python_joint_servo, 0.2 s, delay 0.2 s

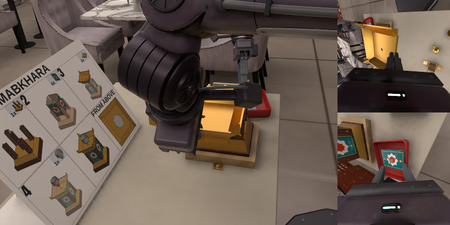R joints 107 64 -116 115 -57 27 -49, 405 -162 828, -13 51 -85, 22 -82 -53, 49. L joints -4 114 7 99 -72 60 115, 416 357 997, 2 -62 -79, -2 79 -62, 2. Torso joints 604. Camera 297 763 1296, 31 -79 -53, -94 -32 -8
right.servo_j([1.867, 1.110, -2.025, 2.011, -0.990, 0.478, -0.861])
right.gripper.move(0.049)
left.servo_j([-0.067, 1.983, 0.124, 1.731, -1.254, 1.047, 2.014])
left.gripper.move(0.002)
torso.move(0.604)

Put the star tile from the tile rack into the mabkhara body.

right.servo_j([1.979, 0.998, -2.020, 1.973, -1.129, 0.543, -0.960])
right.gripper.move(0.041)
left.servo_j([-0.065, 1.983, 0.123, 1.729, -1.256, 1.053, 2.012])
left.gripper.move(0.000)
